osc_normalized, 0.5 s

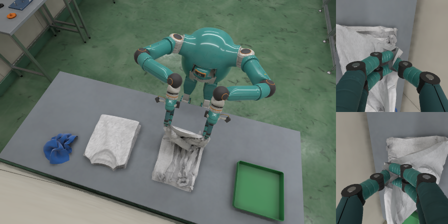R 655 -116 313, 58 1 -82, -82 0 -58, 0, tips 0 -10 146, 12 3 147, -12 5 147. L 664 98 311, 57 -1 -82, 82 0 57, 0, tips 0 7 146, 12 -6 148, -12 -4 147. Base. Camera 1058 0 1218, -45 -13 -88, -28 96 1

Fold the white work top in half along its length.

[0.000, 0.000, 0.000, 0.000, 0.000, 0.000, 1.00, 0.000, 0.000, 0.000, 0.000, 0.000, 0.000, 0.000, 0.000, 0.000, 0.000, 0.000, 0.000, 0.000, 0.000, 0.000, 1.00, 0.000, 0.000, 0.000, 0.000, 0.000, 0.000, 0.000, 0.000, 0.000, 0.588, -0.007, 0.006]
